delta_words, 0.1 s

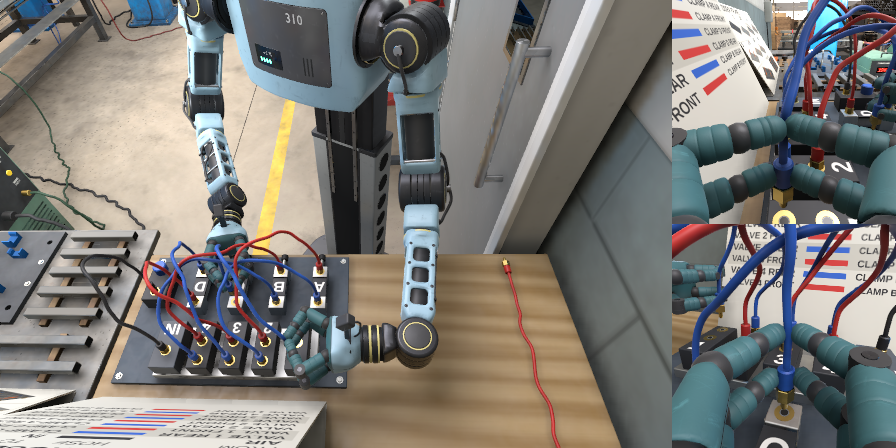R -245 633 400, 20 -3 -98, -98 -5 -19, 2, tips 19 -6 132, 19 12 132, -19 13 131, -19 -11 131. L -126 611 256, -100 2 2, 2 2 100, 0, tips 19 8 110, 19 -6 107, -19 -12 108, -19 11 108. Base. Camera 1591, -4 77 64, 100 6 0

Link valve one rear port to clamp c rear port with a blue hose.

R down 5 near 9 tipaway 0 close 2t500516492i500477488m500479490r500520490 L left 2 down 10 ccw 1t500492493i500510493m500511491r500488492 B500500500
